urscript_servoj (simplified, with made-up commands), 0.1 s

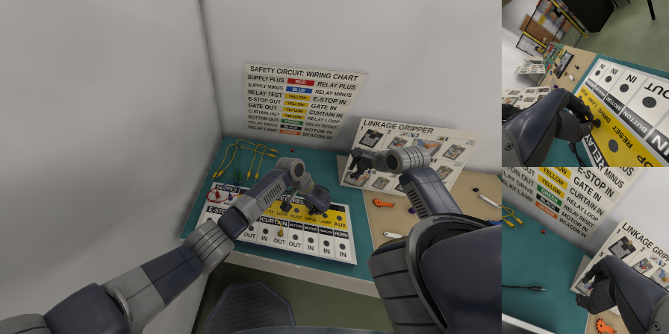R joints -82 -55 97 99 45 -64 24, 440 -475 157, 4 7 -100, 90 -43 0, 12, tips 15 28 124, 15 66 126, 6 44 74, -10 40 66, -21 39 60. L joints -45 50 -15 41 47 -71 -82, 354 -299 81, 14 -13 -98, 61 79 -2, 0, tips 15 -38 124, 24 -53 125, 5 -52 125, -10 -40 61, -21 -39 55. Torso joints 703. Base. Head -11 52. Camera 106 -17 708, 61 -12 -78, -19 -98 0
right: servoj([-1.4399, -0.9516, 1.6880, 1.7219, 0.7931, -1.1219, 0.4169])
right: rq_move(222)
right: set_thumb([0.015, 0.028, 0.124])
right: set_index([0.015, 0.066, 0.126])
right: set_middle([0.006, 0.044, 0.074])
right: set_ring([-0.010, 0.040, 0.066])
right: set_little([-0.021, 0.039, 0.060])
left: servoj([-0.7896, 0.8758, -0.2688, 0.7135, 0.8158, -1.2310, -1.4290])
left: rq_move(255)
left: set_thumb([0.015, -0.038, 0.124])
left: set_index([0.024, -0.053, 0.125])
left: set_middle([0.005, -0.052, 0.125])
left: set_ring([-0.010, -0.040, 0.061])
left: set_little([-0.021, -0.039, 0.055])
set_torso([0.703])
set_base([0.000, 0.000, 0.0000])
set_head([-0.1920, 0.8990])

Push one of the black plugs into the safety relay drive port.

right: servoj([-1.4444, -0.9533, 1.6902, 1.7167, 0.7954, -1.1216, 0.4159])
right: rq_move(224)
right: set_thumb([0.015, 0.027, 0.124])
right: set_middle([0.006, 0.043, 0.074])
right: set_ring([-0.010, 0.040, 0.065])
right: set_little([-0.021, 0.039, 0.059])
left: servoj([-0.7915, 0.8616, -0.2681, 0.6837, 0.8169, -1.2101, -1.4516])
left: set_thumb([0.016, -0.044, 0.122])
left: set_index([0.023, -0.049, 0.124])
left: set_middle([0.005, -0.049, 0.124])
left: set_ring([-0.010, -0.040, 0.058])
left: set_little([-0.021, -0.039, 0.053])
set_base([0.000, 0.000, 0.0002])
set_head([-0.1904, 0.8981])
